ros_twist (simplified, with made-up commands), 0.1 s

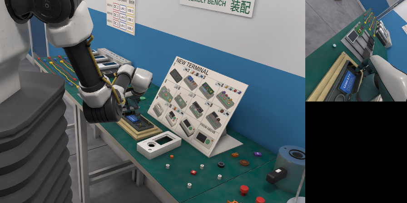R 528 -282 46, 13 -17 -98, 78 63 0, 43, tips 15 5 124, 15 82 126, 6 44 64, -10 43 56, -22 41 51. Base. Camera -625 -439 625, 91 6 -41, 9 -99 5

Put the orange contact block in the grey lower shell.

twist: {linear: {x: -0.081, y: -0.108, z: 0.108}, angular: {x: 0.09, y: 0.06, z: -0.55}}
gripper: {position: 0.040}
thumb: {thumb_x: -0.001, thumb_y: 0.026, thumb_z: 0.000}
index: {index_x: 0.000, index_y: -0.016, index_z: 0.000}
middle: {middle_x: 0.000, middle_y: 0.000, middle_z: 0.029}
ring: {ring_x: 0.001, ring_y: 0.007, ring_z: 0.039}
little: {little_x: 0.000, little_y: 0.003, little_z: 0.031}
cmd_vel: {linear: {x: 0.000, y: 0.000}, angular: {z: 0.00}}
